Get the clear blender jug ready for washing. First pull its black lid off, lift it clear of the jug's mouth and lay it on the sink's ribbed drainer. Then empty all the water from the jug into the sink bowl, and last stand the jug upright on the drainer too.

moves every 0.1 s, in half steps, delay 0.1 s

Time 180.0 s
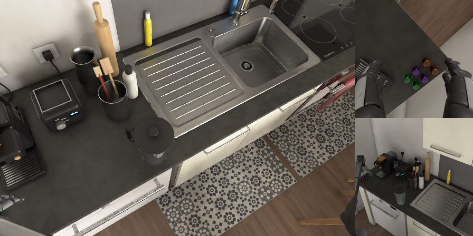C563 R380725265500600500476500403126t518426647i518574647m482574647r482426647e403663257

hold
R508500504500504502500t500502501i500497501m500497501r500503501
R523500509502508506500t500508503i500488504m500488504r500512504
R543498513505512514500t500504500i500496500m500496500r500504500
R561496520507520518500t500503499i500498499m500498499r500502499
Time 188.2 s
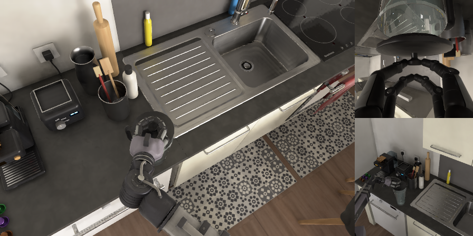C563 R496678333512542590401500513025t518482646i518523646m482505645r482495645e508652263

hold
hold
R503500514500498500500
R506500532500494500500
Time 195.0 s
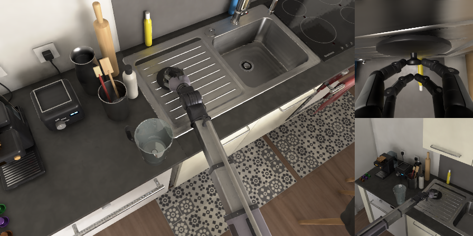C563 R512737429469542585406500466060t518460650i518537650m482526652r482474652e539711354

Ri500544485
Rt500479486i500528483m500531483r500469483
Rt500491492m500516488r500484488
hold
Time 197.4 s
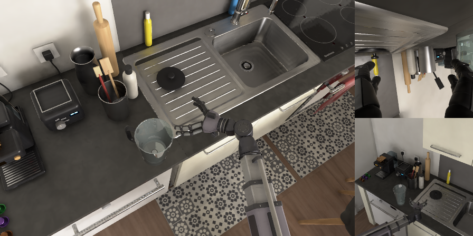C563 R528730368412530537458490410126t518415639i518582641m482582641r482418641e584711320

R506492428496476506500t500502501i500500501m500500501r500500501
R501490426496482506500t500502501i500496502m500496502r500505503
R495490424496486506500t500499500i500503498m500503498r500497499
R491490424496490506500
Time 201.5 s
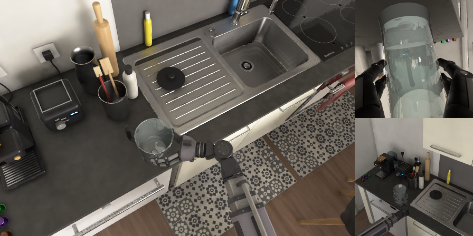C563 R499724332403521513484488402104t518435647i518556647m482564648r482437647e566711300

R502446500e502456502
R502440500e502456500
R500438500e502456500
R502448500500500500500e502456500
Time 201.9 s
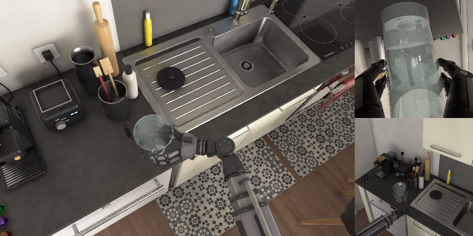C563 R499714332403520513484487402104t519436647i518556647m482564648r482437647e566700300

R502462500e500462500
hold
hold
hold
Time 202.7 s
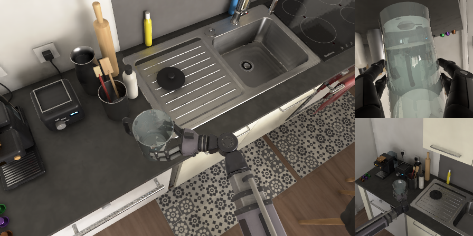C563 R499708333403521513484487402104t519436647i518556647m482564648r482437647e566695301

R536496540502506502500
R547496553502508502500
R552496561500510502500
R554496563500510502500
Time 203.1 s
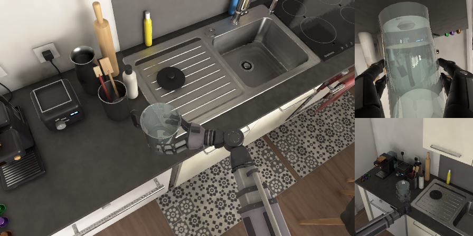C563 R508708343404521518479487403104t519436647i518556647m482564648r482437647e573695308

R554496561500510502500
R552496561502510502500
R552496561502510502500
R554496563500510502500
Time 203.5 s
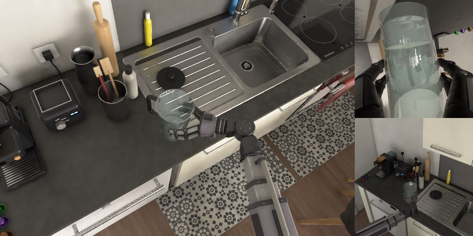C563 R519708357406521525472487405104t519436647i518556647m482564648r482437647e582695318

R554496561500510502500
R554496559502512502500
R554496561502512502500
R552498561500510502500
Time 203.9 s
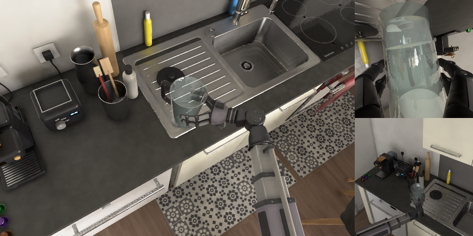C563 R530708369408521532465487407104t519436647i518556647m482564648r482437647e588695324

R554498563500510502500
R556496563502510502500
R554496563502510502500
R552496561500510502500
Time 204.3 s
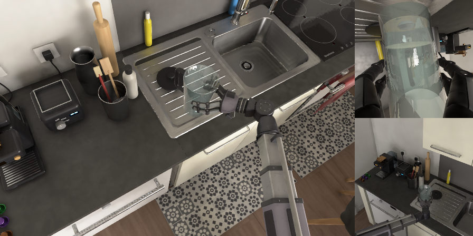C563 R542708384410521539458487410104t519436647i518556647m482564648r482437647e597695335

R556496563500512502500
R556496563502512502500
R554496561502510500500
R554498561502510500500
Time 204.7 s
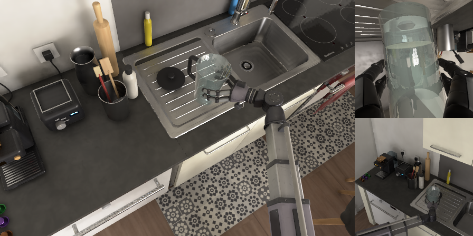C563 R554708398414521546451487414104t519436647i518556647m482564648r482437647e605695345

R552496561500510502500
R554496561500510502500
R554496561502510502500
R554496561502510500500
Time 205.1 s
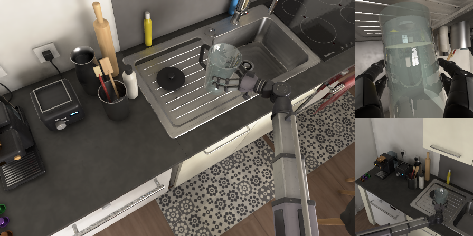C563 R565708412417521552445487417104t519436647i518556647m482564648r482437647e614695355

R552496561502510502500
R552496563502512502500
R554496561502512502500
R554496559502510502500
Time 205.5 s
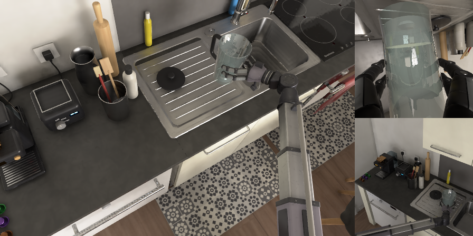C563 R577708427422521558439487422104t519436647i518556647m482564648r482437647e622695366

R554496559502510502500
R552496559502510500500
R552496557502510502500
R547496555500510502500
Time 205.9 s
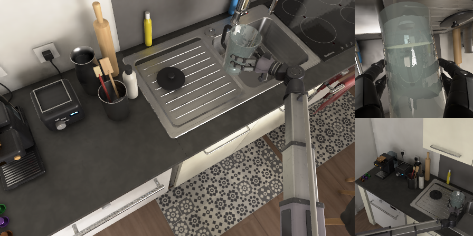C563 R589708440426521564433488427104t519436647i518556647m482564648r482437647e630695376

R539496544502508502500
R524494527502504502500
R513494511
hold
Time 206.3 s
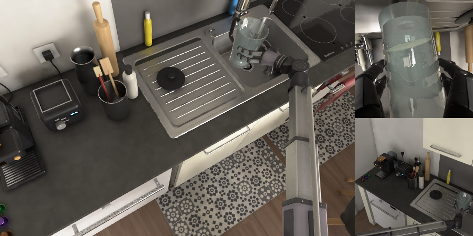C563 R597708451430521568429487431104t519436647i518556647m482564648r482437647e636695384

R500496498502502500500
Rt499533500i501452493m501452499r501550497
hold
hold
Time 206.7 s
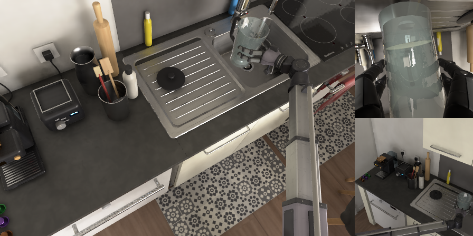C563 R598708451430521569428487431104t519436647i518556647m482564648r482437647e636695384

hold
hold
R502494496
hold
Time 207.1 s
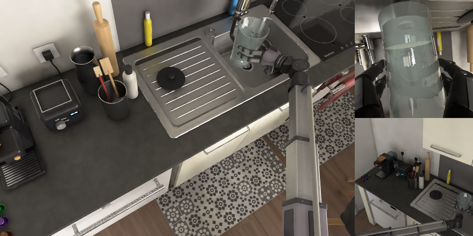C563 R598708451430521569428487431104t519436647i518556647m482564648r482437647e636695384

hold
hold
R500496498491502511500
R500496498479506523500
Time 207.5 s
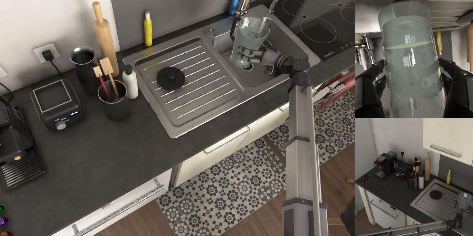C563 R598708451430521569428487431104t519436647i518556647m482564648r482437647e636695384

R500494500470508532500
R500494498464510538500
R502496498460512540500
R502496498460512540500
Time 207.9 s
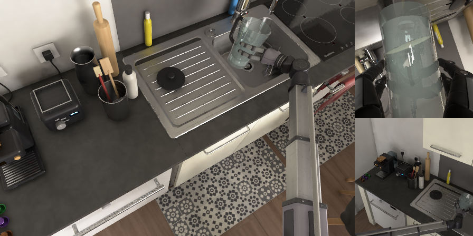C563 R598708451430521568432452445104t518436647i518556647m482564648r482437647e636695384

R500496498462512540500
R500494498464512538500i501453493m501453499r501550497
R500494498466510536500
R502496498470510534500
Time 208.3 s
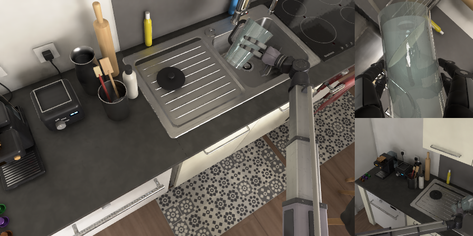C563 R598708451430521568447421470104t518435646i518556647m482564648r482437647e636695384

R502496498476508528500
R500494498479506521500
R500494498483504517500
R500496498487504515500
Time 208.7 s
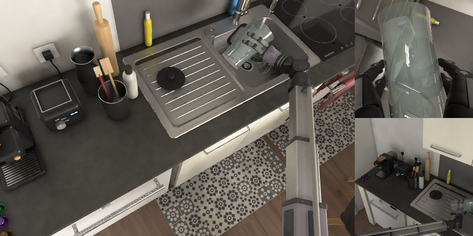C563 R598708451430521568462408489104t518435646i518555647m482564648r482436647e636695384

R502496498489504515500
R500496498489504515500
R500496498489504515500
R500496500489504515500
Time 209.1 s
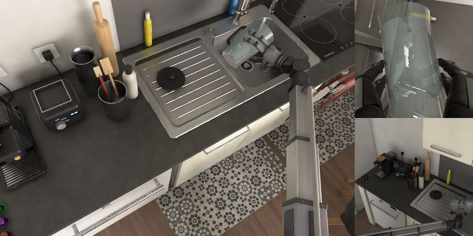C563 R598708451430521568470405499104t518435646i518555647m482563648r482436647e636695384

R502494498491502513500
R502496498491502513500
R500496498489504515500
R500496498489504515500
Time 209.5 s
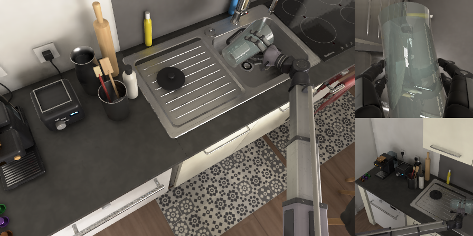C563 R598708451430521568478403508104t518435646i518555647m482563648r482436647e636695384

R500496498491504513500
R500496498491504513500
R500496498491504513500
R502496498491502513500
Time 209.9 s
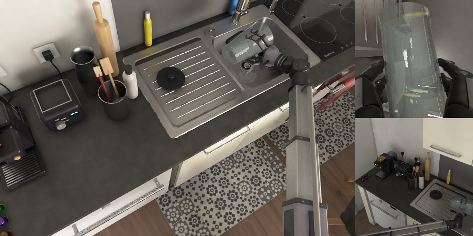C563 R598708451430521568488402518104t518435646i518555647m482563648r482436647e636695384

R502496498489502515500
R500496498489504515500
R500496498489504515500
R500496498487504517500
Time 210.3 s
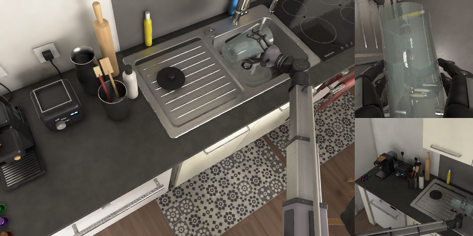C563 R598708451430521568498404528104t518435646i518555647m482563648r482436647e636695384

R502496498481506521500
R500496498479508523500
R500496498479506523500
R500496500481506521500
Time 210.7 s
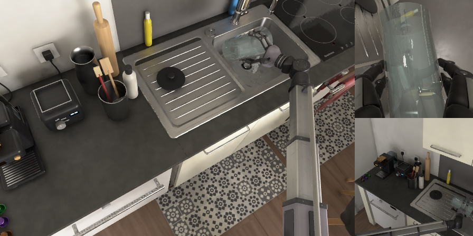C563 R598708451430521568514410542104t518435646i518555647m482563648r482436647e636695384

R502496500491504513500
hold
R500496498500500502500t500534501m501454499r501550497
hold
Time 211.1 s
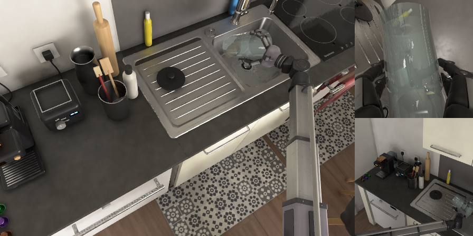C563 R598708451430521568521415548104t518435646i518555647m482563648r482436647e636695384

hold
hold
hold
hold
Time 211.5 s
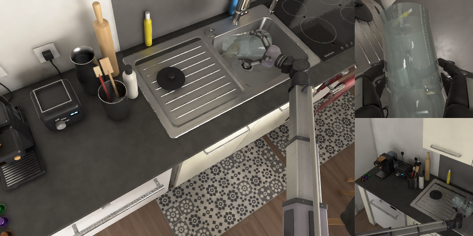C563 R598708451430521568521415548104t518435646i518555647m482563648r482436647e636695384

hold
R502496498508498496500
R502498498517494487500
R500498500527492476500
